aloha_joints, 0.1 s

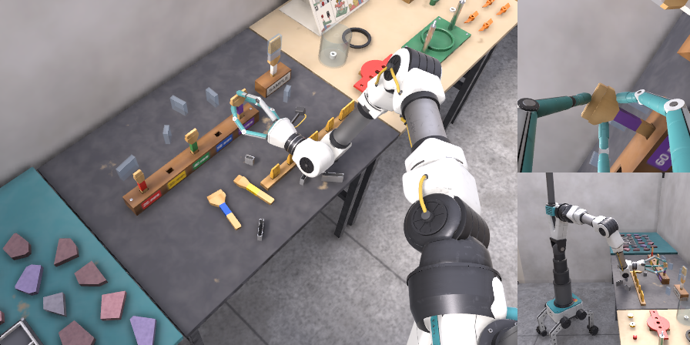R joints 47 89 -113 90 -48 -75 -16, 446 -754 126, 77 -64 1, 1 -1 -100, 40, tips 0 -27 200, 23 13 199, -23 14 199. Torso joints 366. Base. Camera 307 160 1188, 5 -53 -84, -100 -10 0
[0.816, 1.551, -1.970, 1.570, -0.830, -1.303, -0.275, 0.23, 0.000, -0.027, 0.200, 0.023, 0.013, 0.199, -0.023, 0.014, 0.199, 0.366, 0.000, 0.000, 0.000]

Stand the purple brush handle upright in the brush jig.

[0.800, 1.524, -1.977, 1.541, -0.823, -1.317, -0.258, 0.15, 0.000, -0.014, 0.197, 0.011, 0.001, 0.195, -0.011, 0.004, 0.195, 0.366, 0.000, 0.000, 0.000]
